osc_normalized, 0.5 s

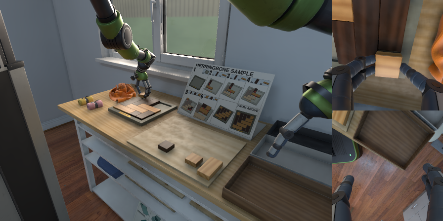R 659 -69 1013, 0 0 -100, 100 0 0, 126, tips 0 -75 146, 12 74 147, -12 74 147. L 164 763 837, 8 -6 -100, -79 61 -10, 43, tips 0 31 145, 12 -29 146, -12 -29 147. Base. Camera 384 -430 1269, -6 91 -42, 100 6 -1

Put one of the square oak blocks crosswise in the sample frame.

[0.000, 0.000, 0.000, 0.000, 0.000, 0.000, -1.00, 0.000, 0.000, 0.000, 0.000, 0.000, 0.000, 0.000, 0.000, 0.000, -0.005, 0.000, -0.028, -0.014, -0.036, 0.000, 0.56, 0.000, 0.000, 0.000, 0.000, 0.000, 0.000, 0.000, 0.000, 0.000, 0.000, 0.000, 0.000]
